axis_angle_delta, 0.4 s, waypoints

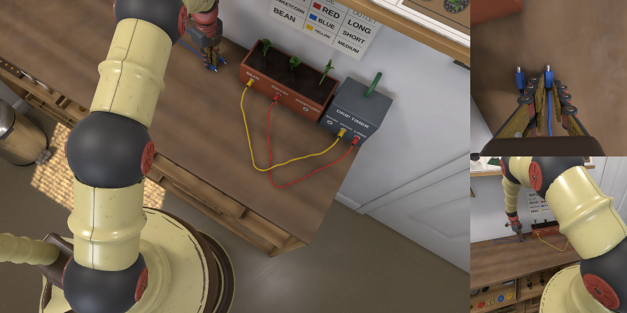R 703 254 22, -1 -4 -100, -97 23 0, 12. Base. Camera 140 -157 986, 31 15 -94, 53 -85 4

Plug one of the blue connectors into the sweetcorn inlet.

position: -1.1 -0.3 3.8; rotation: -0.01 0.00 1.00 8.9; gripper: 0.0
base: 0.0 0.0 0.0
